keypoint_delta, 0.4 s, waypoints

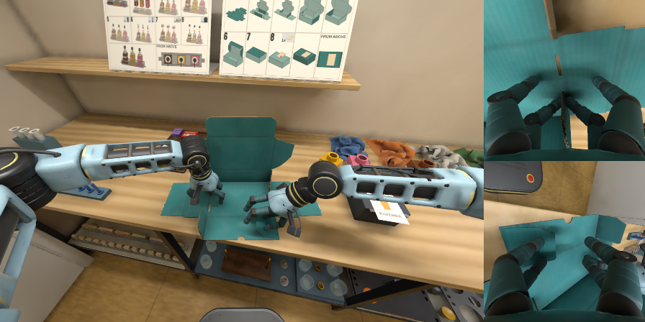R 46 446 233, -61 79 -1, -79 -61 0, 57, tips 19 -36 131, 19 37 131, -19 37 131, -19 -37 131. L -115 478 335, 2 99 12, -99 0 14, 77, tips 19 49 131, 19 -44 131, -19 -7 130, -19 8 130. Base. Head 0 43. Camera 497, 0 68 73, 100 0 0

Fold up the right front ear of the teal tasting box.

R494510500503503500497497500t500499500i500500500m500500500r500501500 L499514500494499502503500500t500500501i500498501m500508497r500491496 B500500500
